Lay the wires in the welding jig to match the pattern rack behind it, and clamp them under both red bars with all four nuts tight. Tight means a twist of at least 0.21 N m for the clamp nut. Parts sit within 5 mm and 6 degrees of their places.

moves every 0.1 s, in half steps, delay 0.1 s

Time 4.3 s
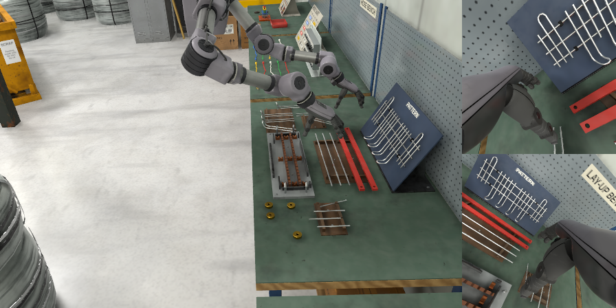C531 R570673559500600500600500497096t515488623i526605624m505606625r484606622l460602603e471593548 L628707681500600500400500503096t515512623i526395624m505394625r484394622l460398603e533637718

hold
L501500501
L504502507503498497500
L506502519505496493500
L512504530508496488500
L517506542511494482500
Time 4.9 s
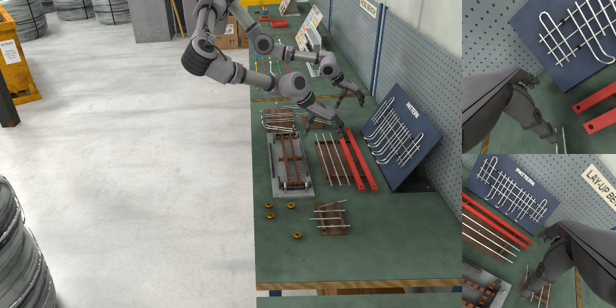C531 R570673559500600500600500497096t515488623i526605624m505606625r484606622l460602603e471593548 L629707684503600502400503501096t515512623i526395624m505394625r484394622l460398603e532638719

L522504553511492476500
L522500562514492471500
L521498570517494468500
L523492574520496465500
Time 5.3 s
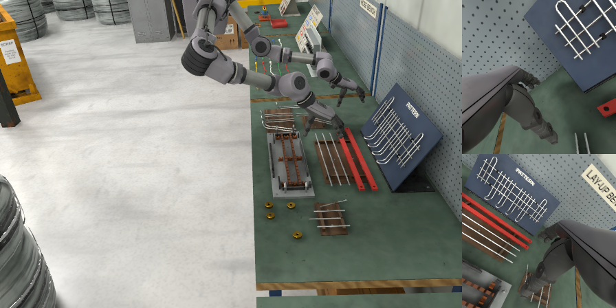C531 R570673559500600500600500497096t515488623i526605624m505606625r484606622l460602603e471593548 L635707696521597512402522497096t515512623i526395624m505394625r484394622l460398603e527642722

L520484577521500461500
L514480574521506458500
L507476572523512457500
L502464558521516458500
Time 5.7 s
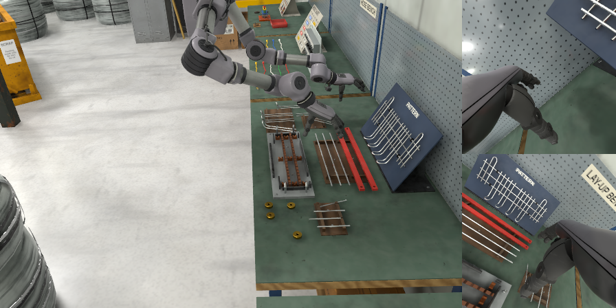C531 R570673559500600500600500497096t515488623i526605624m505606625r484606622l460602603e471593548 L639703713548584525413548505096t515512623i526395624m505394625r484394622l460398603e519647727

L503448535512522457500
L504430510499530457500
L499422487489540464500
L488426475487544474500e468512513
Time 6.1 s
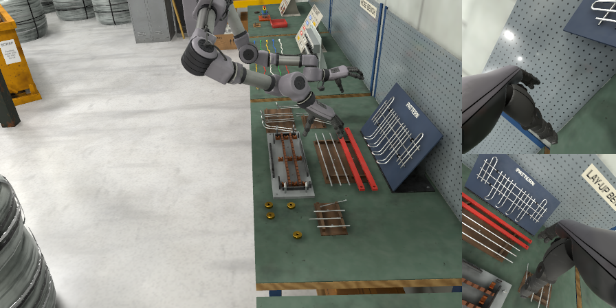C531 R570673559500600500600500497096t515488623i526605624m505606625r484606622l460602603e471593548 L641690718575564517434572522096t515512623i526395624m505394625r484394622l460398603e511651731

L473438473489546485500
L460458474492546500500
L451476485494544514500
L445492497499538525500
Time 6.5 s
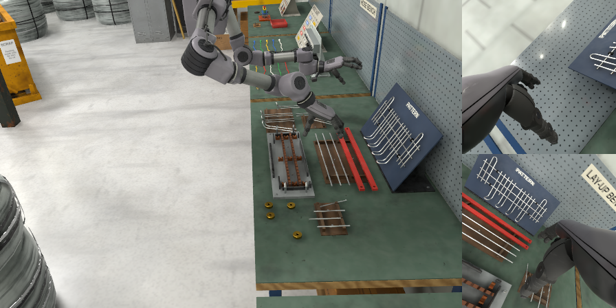C531 R570673559500600500600500497096t515488623i526605624m505606625r484606622l460602603e471593548 L635679712580559486449578537096t515512623i526395624m505394625r484394622l460398603e504653732

L437504509503528535500
L433514524504518543500
L433518540507506548500
L434518553509496551500
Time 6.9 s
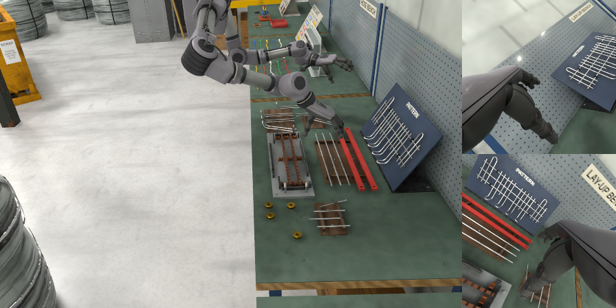C531 R570673559500600500600500497096t515488623i526605624m505606625r484606622l460602603e471593548 L620681714557578474438562548096t515512623i526395624m505394625r484394622l460398603e498655735

L435514560511486550500
L438510566511478547500
L441504569510470543500
L444498569511466539500
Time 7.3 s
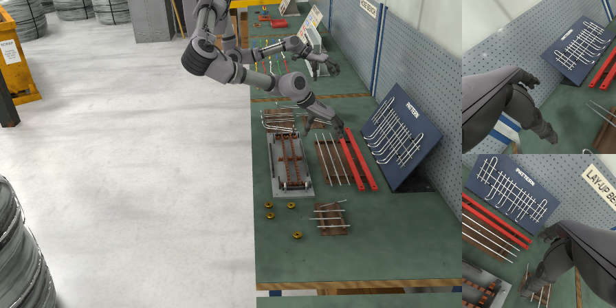C531 R570673559500600500600500497096t515488623i526605624m505606625r484606622l460602603e471593548 L605685728528595485415532542096t515512623i526395624m505394625r484394622l460398603e492655737

L448494565510466532500
L452490560509464527500
L458490552508466523500
L466490543508472517500
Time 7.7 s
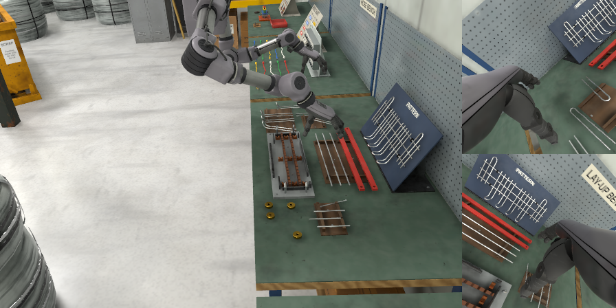C531 R570673559500600500600500497096t515488623i526605624m505606625r484606622l460602603e471593548 L593683741508600496402509519096t515512623i526395624m505394625r484394622l460398603e488656738

L475490532505478512500
L482494522504484507500
L491496514503490506500
L497498506
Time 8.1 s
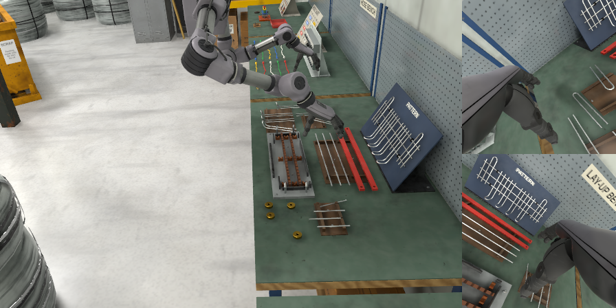C531 R570673559500600500600500497096t515488623i526605624m505606625r484606622l460602603e471593548 L587682748501600499400501504096t515512623i526395624m505394625r484394622l460398603e487656739

hold
hold
hold
B497496500
B492488500
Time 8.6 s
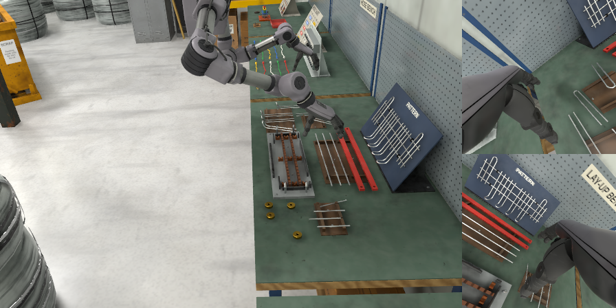C531 R570673559500600500600500497096t515488623i526605624m505606625r484606622l460602603e470593548 L587681748500600500400500503096t515512623i526395624m505394625r484394622l460398603e487656738

L497502497 B486478500
B481469500
B476461500
B471454500
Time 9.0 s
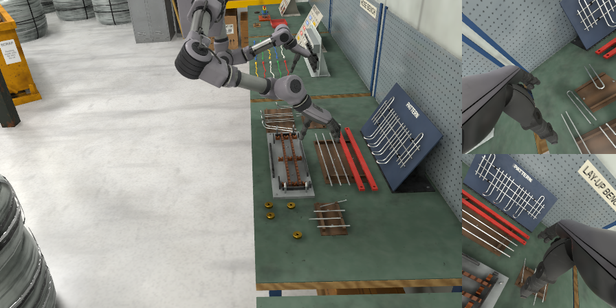C531 R564673549500600500600500497096t515488623i526605624m505606625r484606622l460602603e463593536 L580681739500600500400500503096t515512623i526395624m505394625r484394622l460398603e479656726

B467448499
B465445499
B464443500
B464443500
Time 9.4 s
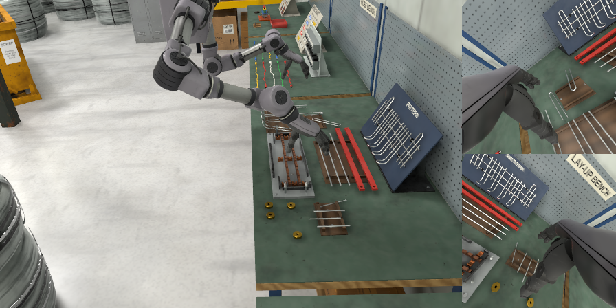C531 R549673527500600500600500497096t515488623i526605624m505606625r484606622l460602603e447593513 L565681716500600500400500504096t515512623i526395624m505394625r484394622l460398603e463656704

B465445500
B466447500
B470453500
B474459500
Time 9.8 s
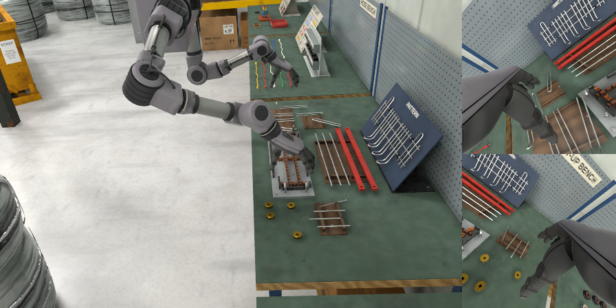C531 R533673504500600500600500497096t515488623i526605624m505606625r484606622l460602603e432593491 L549682693500600500400500503096t515512623i526395624m505394625r484394622l460398603e448656681

B478465500
B483473499
B489483499
B495493500
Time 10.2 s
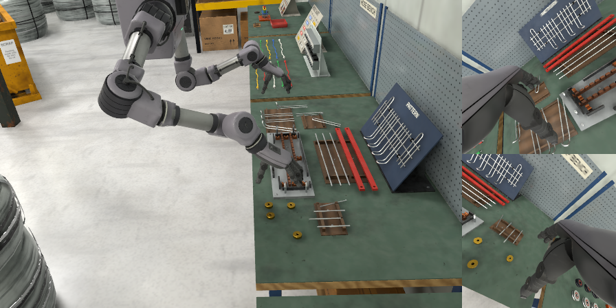C531 R523673490500600500600500497096t515488623i526605624m505606625r484606622l460602603e423593479 L540682679500600500400500504096t515512623i526395624m505394625r484394622l460398603e440656669

hold
hold
hold
hold
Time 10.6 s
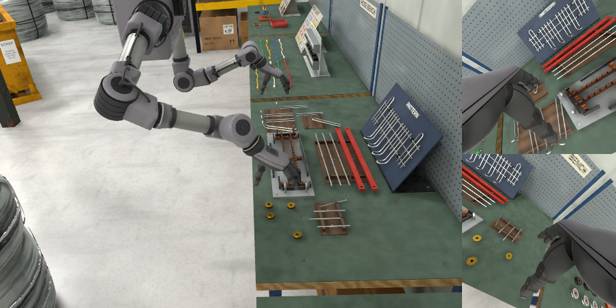C531 R523673490500600500600500497096t515488623i526605624m505606625r484606622l460602603e423593479 L540681679500600500400500504096t515512623i526395624m505394625r484394622l460398603e440656669

hold
hold
R500508500e500508500 L500508500e500508500
R500522500e500522500 L500522500e500522500
R500538500e497546503 L500538500e500536500
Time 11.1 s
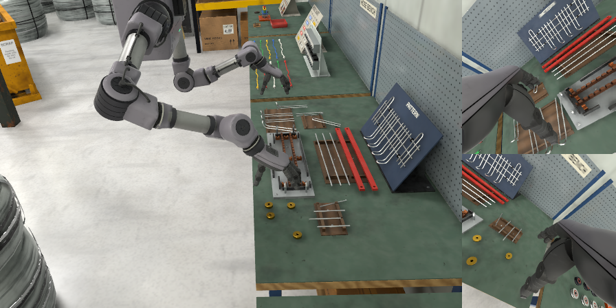C531 R523674489500600500600500497096t515488623i526605624m505606625r484606622l460602603e423595479 L540683679500600500400500504096t515512623i526395624m505394625r484394622l460398603e440658669

R500550500e490574512 L500548500e497542500
R501552501e488582517 L500552500e496542501
R501548501e494562508 L499546501e497542500
R500544500e499548501 L500544500e500544500
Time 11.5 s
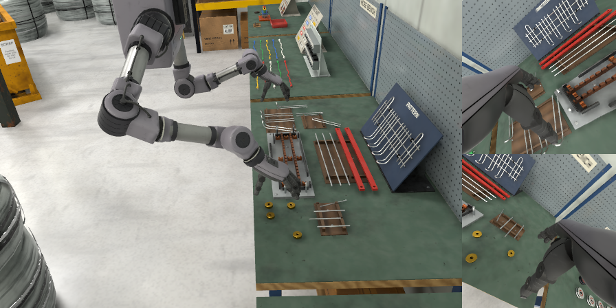C531 R523684490500600500600500496096t515488623i526605624m505606625r484606622l460602603e421610481 L540693679500600500400500504096t515512623i526395624m505394625r484394622l460398603e439667669

R501538499e503530494 L501538499e501542499
R500526500e516490482 L500526500e504540499
hold
hold
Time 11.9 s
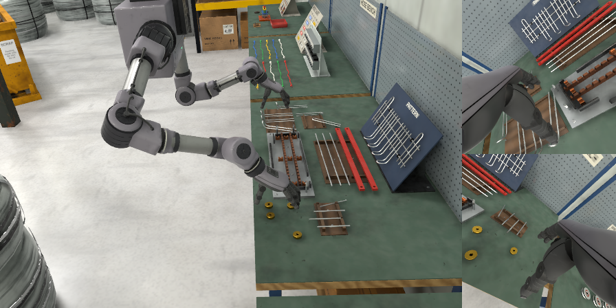C531 R523691489500600500600500497096t515488623i526605624m505606625r484606622l460602603e423611479 L540700679500600500400500504096t515512623i526395624m505394625r484394622l460398603e440674669

hold
hold
hold
hold
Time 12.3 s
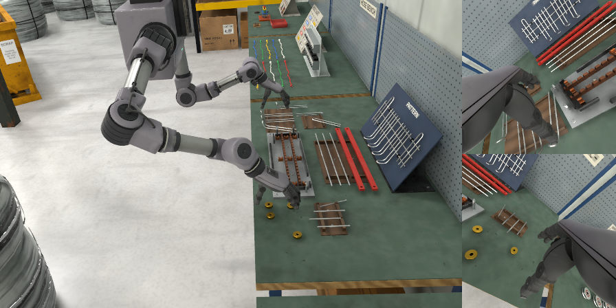C531 R523691489500600500600500497096t515488623i526605624m505606625r484606622l460602603e423611479 L540700679500600500400500504096t515512623i526395624m505394625r484394622l460398603e440674669

Lm500513500r500505501
Lm500539491r502528499l503515506
Li500501500m500557468r505560477l510546501
Lm500547453r504559452l513562477
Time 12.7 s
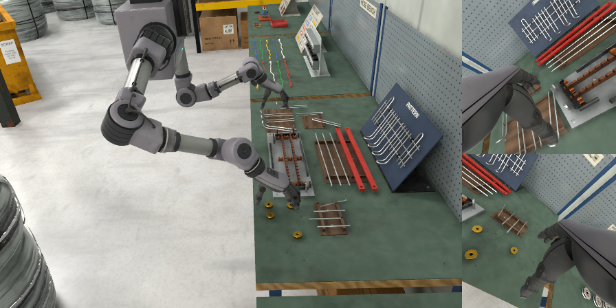C531 R523691489500600500600500497096t515488623i526605624m505606625r484606622l460602603e423611479 L540700679500600500400500504083t515512623i526395625m505433615r487425619l464416609e440674669

Lm500524459r502534451l509547453
Lr500509467l503520459
hold
Lr500500494l500501494
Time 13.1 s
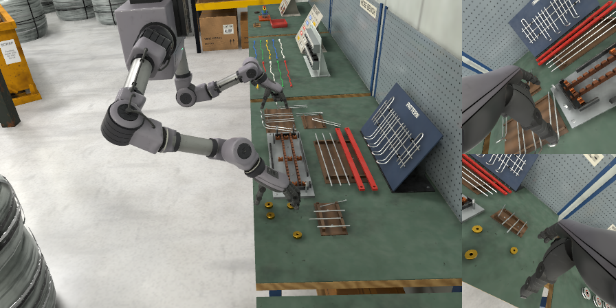C531 R523691489500600500600500497096t515488623i526605624m505606625r484606622l460602603e423611479 L540700679500600500400500504071t515512623i526396624m505457575r489460569l473463564e440674669

Ll500499496
Rm500487500r500495501
Rm500461491r502472499l503485506
Rm500443468r505441477l510455501
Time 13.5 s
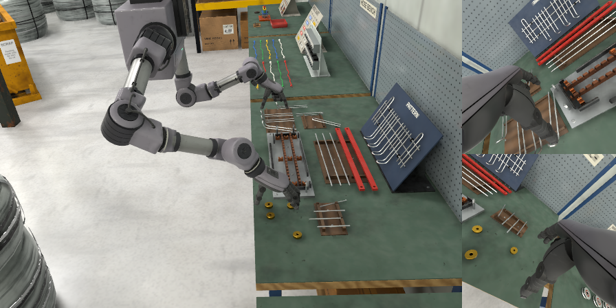C531 R523691489500600500600500497095t515488623i526605624m505591625r485598623l461599605e423611479 L540700679500600500400500504071t515512623i526396624m505457575r489460566l473462560e440674669

Ri500499500m500453453r504441451l513438477
Rm500476459r502466451l509453453
Rr500491467
Ri500501500l500498479
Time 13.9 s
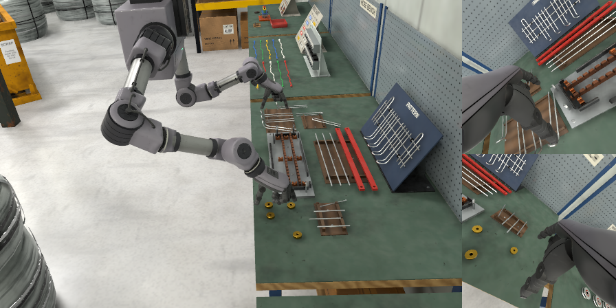C531 R523691489500600500600500497071t515488623i526604625m505544576r489540572l473537567e423611479 L540700679500600500400500504071t515512623i526396624m505457575r489460566l473462560e440674669

Rr500500495l500499494
R504502502t500502501i499493501l500501496 L504502499t500497501i499507501
R516506515501500499500t500506501i499489501l500501497 L513504496499500499500t500494501i499510501
R531512534504500496500t500509501i499488500r500500499 L523506495496500496500t500491501i499512501
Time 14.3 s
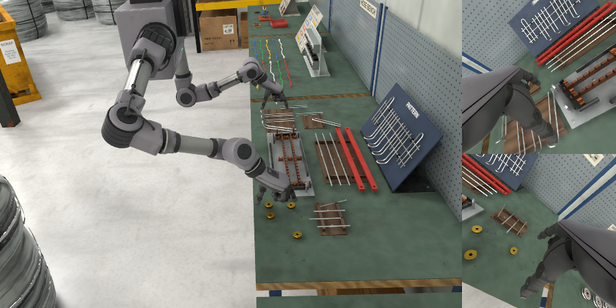C531 R524691490500600500600500496067t515489623i525598626m505543575r489540567l473537560e421620482 L541700678500600499400500504065t515510624i525402625m505457575r489460566l473462560e440674669

R545520551505500493500t500511501i499490498 L533510494495500494500t500490500i499511497
R557524562506498492500t500511501i499490494 L541514492493502493500t500490499i499511492
R568526573507498490500i499490490 L549516488492502491500t500490495i499511488
R573530579507498490500t500504497i500490487 L557520485489500491500t500489490i499509487
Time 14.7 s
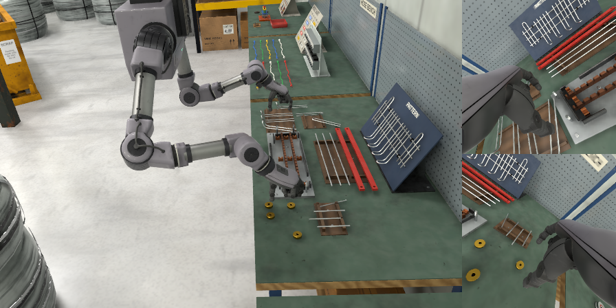C531 R536696503506600506600494497046t515503625i524583620m505543575r489540566l473538560e427651503 L550703676505600495400505504044t515496623i524418618m505457575r489460566l473462560e445674670

R575530581507500490500t500506492i499491490 L563522485489500491500t500489486i499509491
R576530582507500490500t500509488i499491494 L566522483488502490500t500489489i499509496
R575530581507498490500t500510485i499490498 L567522481489502488500t500490493i499510499
R575532581507498490500t500510490i499490500 L569524483489500488500t500489498i499511500
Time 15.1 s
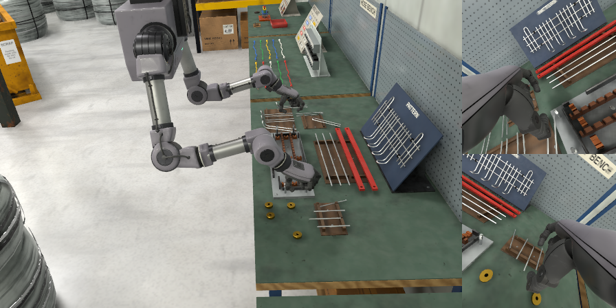C531 R552703521512599512599488498030t515513614i523572610m505543575r489540566l473538560e442667528 L564708672512598487401512505024t515483609i523429610m505457575r489460566l473462560e455672671

R576530579509500489500t500510495i499490500 L569524483489500488500t500490499i499510500
R573530579510500490500t500510499i499495500 L569524483489502488500t500490500i499505500
R575532581509498489500t500511500i499495500 L569526483488502487500t500493500i500503500
R576532582507498490500t500510500i500498500 L566526483489500488500
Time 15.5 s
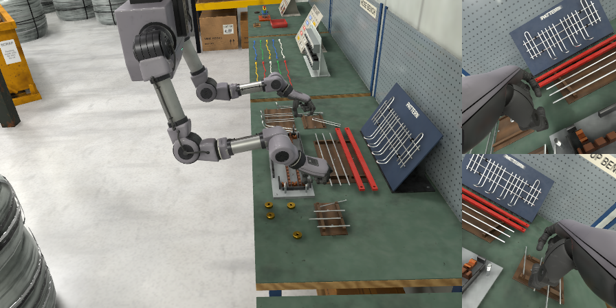C531 R569710539519596519598481498013t515525609i522562610m505543575r489540566l473538560e457670547 L579713668519596478402521504008t515471609i522438610m505457575r489460566l473462560e466669671

R573530579507500490500t500506500i500499500 L553526486492500491500t500502498i499506497m500500499r500500499l500500499
R567534572507500490500t501500498i500494497m500500499r500500499l500500499 L539532489493500493500t500504500i500501500m500500499r500501500l500500499
R552542556506500492500t500495500i500499500r500499500l500500499 L520538495496500496500t500501500m500499500l500501500
R531546534503500494500t500499500l500500501 L506538497t500499500i500500501m500500501r500500501l500500501
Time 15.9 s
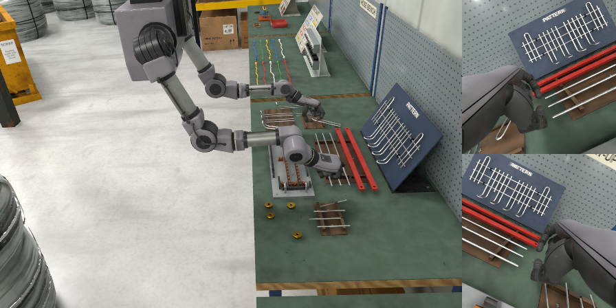C531 R583717555525594524597475497007t516529608i522558608m505543574r489540565l473538559e469666558 L588720666524593474403525503009t515472608i522441609m505457574r489460566l473463559e474666671

R514550515t500502500i500502501r500500501l500500501 L499534499t501490496i499508496m500500498r500499498l500500499
R503540500t501509497i500493496m500500499r500501499l500500499 L500524500t500497500i500499500m500501500r500499500l500499500
R499522496t500503500i500501500m500500501r500501500l500500499
Rm500500501 Lm500500501l500500501
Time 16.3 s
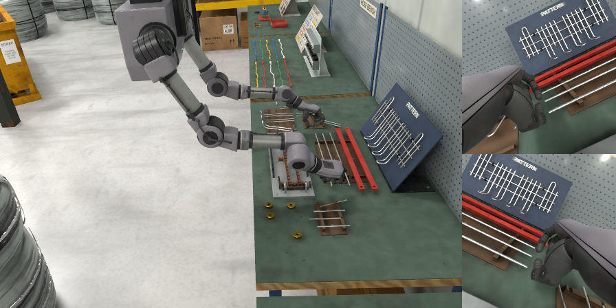C531 R585725557526593525597474497001t516534607i522556607m505543573r489540565l473538559e473665559 L588725666524593474403526503003t516467607i522442609m505457574r489459565l473462559e476665672

R499500499l500500501 Lt500501501
Lr500501500
R500504506 L499504493
R501514521 L499514479
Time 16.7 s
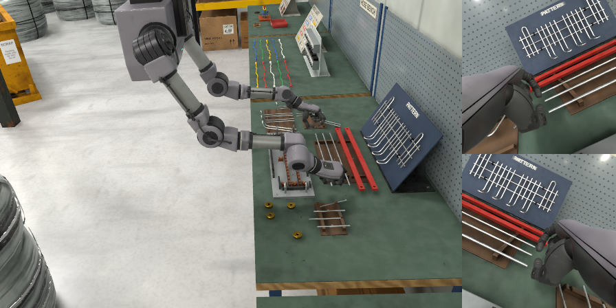C531 R585725557526593525597474497005t516532608i522560609m505543574r489541566l473538560e473665559 L588725666524593474403526503005t516468608i522440609m505457574r489460566l473462560e476665671

R499524534 L500524470
R497532538 L498532469
R497534530 L498534474
R499528514 L498528486
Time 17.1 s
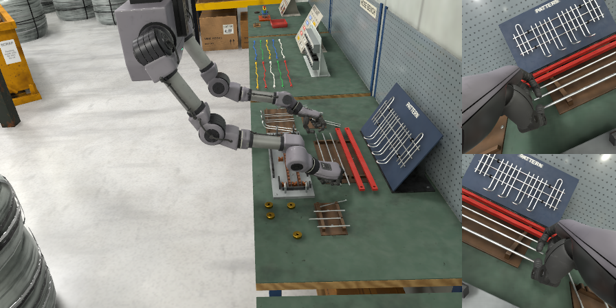C531 R584731564526593525597474497005t516532608i522560609m505543574r489541566l473538560e474664564 L588732659524593474403525503005t516468608i522440609m505457574r489460566l473462560e478664667

R500520503 L500520497
R500516500 L500516500
R500512500 L500512500
hold
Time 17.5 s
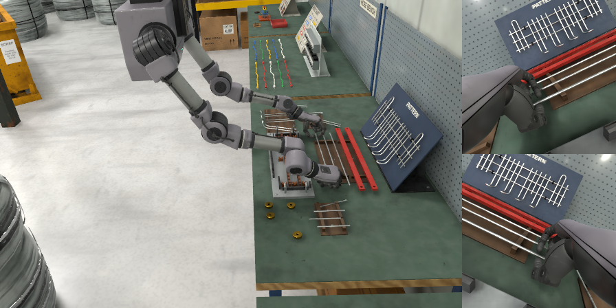C531 R584735564526593525597474497005t516532608i522560609m505543574r489541566l473538560e476663564 L588735659524593474403526503005t516468608i522440609m505457574r489460566l473462560e480663667

hold
Rt500503500i500499500 Lt500499500i500501500
Rt500506500i500496500 Lt500495500i500504500
Rt500506500i500495500 Li500505500
Ri500495500 Lt500496500i500505500
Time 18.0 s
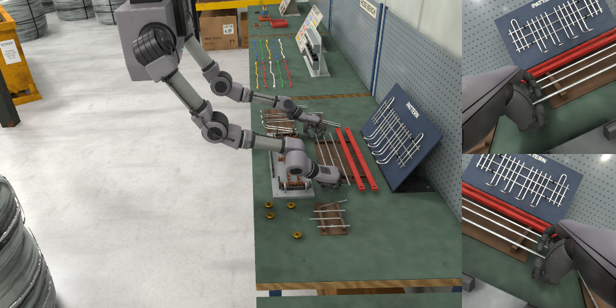C531 R584735564526593525597474497000t516535609i522558610m505543574r489541566l473538560e476663564 L588735659524593474403526503001t516466608i522442609m505457574r489460566l473462560e480662667

Rt500503500i500495500 Lt500497500i500505500
Rt500499499i500499499 Lt500502500i500505500
Rt500501498i500497498m500500498r500500499l500500499 Lt500500499i500501499l500500499
Rt501504496i500496496m500500497r500500497l500500497 Lt501496497i500503497m500500498r500499498l500500498
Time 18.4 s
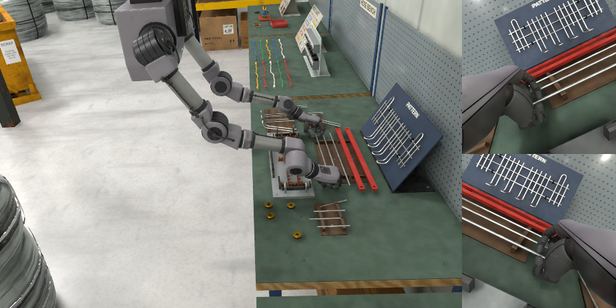C531 R584735564526593525597474497000t516537609i522555610m505543574r489541566l473538560e476663564 L588735659524593474403526503000t515465609i521446610m505457574r489460566l473462560e480662667

Rt501506497i500495497m500500497 Lt501493496i500504496m500500497r500500497l500500497
Rt501506498i500495498m500500497r500500497 Li500504497m500500497
Rm500500497r500500497l500500498 Lt501494498i500505498m500500497r500500497l500500498
Rm500500497l500500498 Lm500500497r500500497l500500498
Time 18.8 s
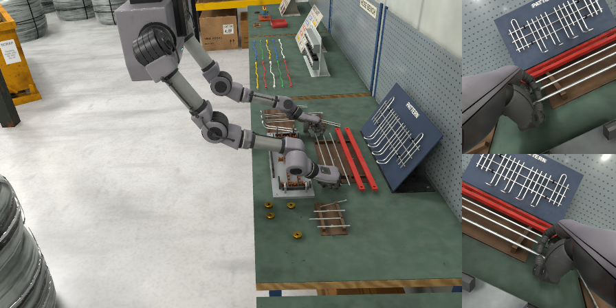C531 R584735564526593525597474497000t516538607i522554609m505543571r489541562l473538557e476663564 L588735659524593474403526503000t516463607i521446608m505457571r489460563l473462557e480662667

Rt500506498i499494497m500500497r500500497l500500498 Lm500500497l500500498
Rm500500497r500501497l500500498 Lm500500497r500500497l500500498
R500494500 L500494500
R500484500m500500497r500501497l500501498 L500484500t500494497i499506497m500500497r500499497l500499498
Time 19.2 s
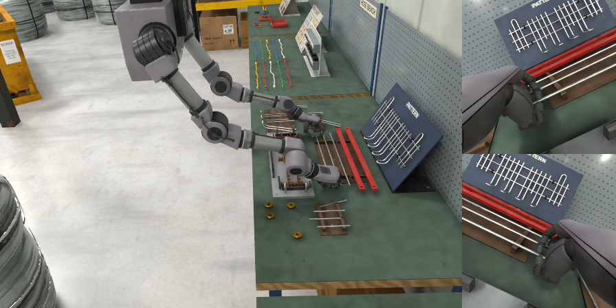C531 R584735564526593525597474497000t515538608i521554609m505544566r488541558l473538554e476663564 L588735659524593474403526503000t516463608i521446609m505457567r489460559l473462554e480663667

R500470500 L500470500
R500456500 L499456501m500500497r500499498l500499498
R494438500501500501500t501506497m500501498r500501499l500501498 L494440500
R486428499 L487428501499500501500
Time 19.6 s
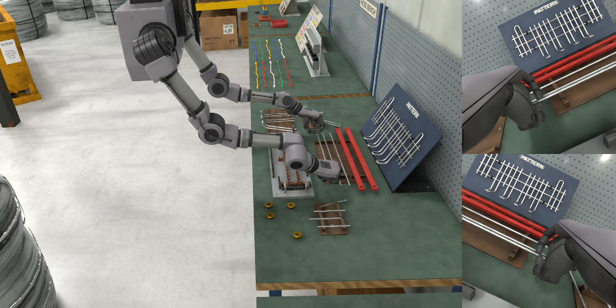C531 R584726564526593525597474497000t515538608i521554609m505544564r488542556l473539552e471665565 L587726659524593474403526503000t515463608i521447609m505456564r488459557l473461552e475665667

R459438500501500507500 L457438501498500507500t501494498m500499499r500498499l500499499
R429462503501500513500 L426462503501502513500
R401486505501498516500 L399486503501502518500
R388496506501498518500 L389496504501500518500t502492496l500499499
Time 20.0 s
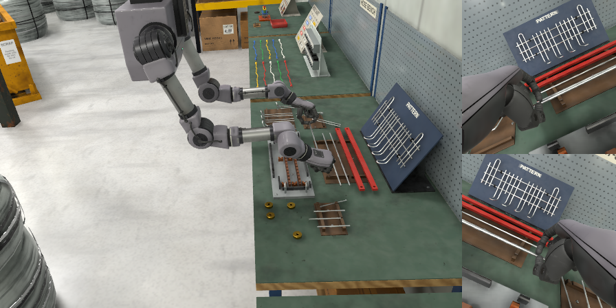C531 R570716564519595525598481496000t515538608i521554609m505545563r488543556l472539551e458670566 L573716659517595474402518503000t515460608i521450607m505456563r488457556l472460551e461670666

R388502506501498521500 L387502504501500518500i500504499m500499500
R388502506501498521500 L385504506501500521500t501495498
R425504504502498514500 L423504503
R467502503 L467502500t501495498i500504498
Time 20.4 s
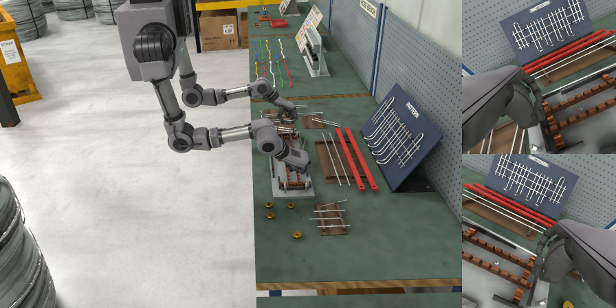C531 R548716565507596526600494497000t516537609i521553609m505545563r488543556l472539551e442673568 L551717660506596474400506502000t515460607i521450608m505455563r488457556l472460550e444673664

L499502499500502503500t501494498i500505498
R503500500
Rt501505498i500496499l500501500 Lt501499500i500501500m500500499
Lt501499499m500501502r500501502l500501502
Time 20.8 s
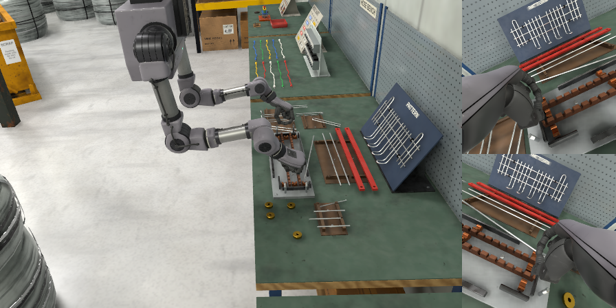C531 R547716565506596526600495497000t515541607i521551607m505545563r488543556l472540551e441674568 L551717660504597474400505503000t515459608i521451609m505455563r488457556l472460550e444673664

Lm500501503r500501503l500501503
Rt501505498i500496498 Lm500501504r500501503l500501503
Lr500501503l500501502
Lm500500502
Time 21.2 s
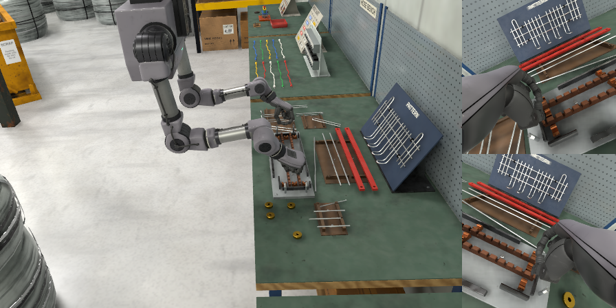C531 R547717565506596526600495497000t515541608i521550608m505545563r488543556l472540551e441674568 L551717660504597474400505503000t515460608i521450609m505456566r488458559l473461554e444673664

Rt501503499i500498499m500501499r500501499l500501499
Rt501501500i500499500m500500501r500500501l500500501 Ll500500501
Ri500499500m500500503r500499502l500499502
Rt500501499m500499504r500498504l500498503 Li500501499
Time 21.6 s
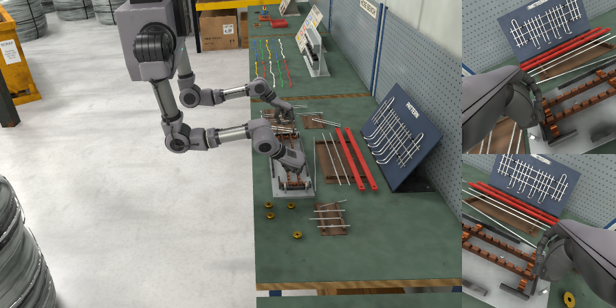C531 R547717565506596526600495497000t515540608i521551609m505545564r488543556l472540552e441674568 L551717660504597474400505503000t515460608i521450609m505456567r488459560l473461555e444673664

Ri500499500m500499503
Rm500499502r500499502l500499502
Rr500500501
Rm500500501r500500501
